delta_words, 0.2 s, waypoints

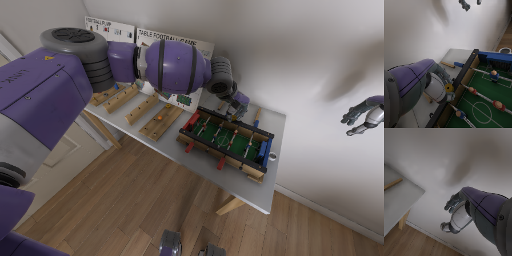R 488 305 249, 0 100 0, 50 0 87, 34, tips 15 22 124, 23 72 126, 6 72 126, -10 40 66. L 166 373 350, 0 100 0, -87 0 -49, 24, tips 16 -28 124, 24 -66 125, 6 -67 125, -10 -41 60. Base. Head 14 52. Camera 1235, 0 78 62, 100 0 0

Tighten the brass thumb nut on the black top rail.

R right 0 close 1t500501500i500500499m500500499r500500499 L right 1 away 1 ccw 24 open 1t500501499i500501499m500499500r500500500 B500500500
